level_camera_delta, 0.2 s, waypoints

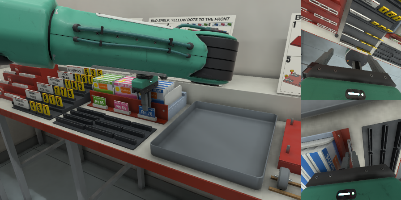R -32 349 793, 0 100 1, -54 0 -84, 9. L -584 124 995, 0 100 0, 95 0 -33, 110. Base. Camera 1226, -2 38 93, 100 5 0

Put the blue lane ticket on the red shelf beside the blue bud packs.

R500456500501499500501 L500500500500500500500 B500500500
